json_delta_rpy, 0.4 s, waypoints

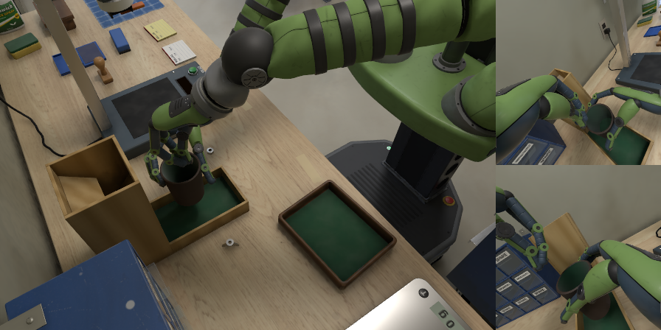R 806 17 1039, 43 80 -42, 90 -42 11, 81, tips 16 -11 146, 23 85 144, 6 85 144. L 800 40 1128, 7 -4 -100, -86 50 -8, 0, tips 14 -36 146, 23 -43 144, 6 -44 144. Camera 906 468 1656, -29 -53 -80, -85 53 -4

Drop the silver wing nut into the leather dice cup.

{"right": {"position": {"x": 9.4, "y": -68.1, "z": -20.9}, "rotation": {"roll": 0.0, "pitch": 0.0, "yaw": 11.4}, "grip": 0.56, "thumb": {"thumb_x": 0.0, "thumb_y": 8.9, "thumb_z": 2.2}, "index": {"index_x": -0.6, "index_y": -8.1, "index_z": -0.8}, "middle": {"middle_x": 0.0, "middle_y": -4.9, "middle_z": -0.9}}, "left": {"position": {"x": -11.8, "y": 41.2, "z": -7.7}, "rotation": {"roll": -0.2, "pitch": 0.9, "yaw": 18.8}, "thumb": {"thumb_x": 1.0, "thumb_y": -1.0, "thumb_z": 0.0}, "index": {"index_x": 0.0, "index_y": -2.0, "index_z": 0.0}, "middle": {"middle_x": 0.0, "middle_y": -2.0, "middle_z": -0.1}}}
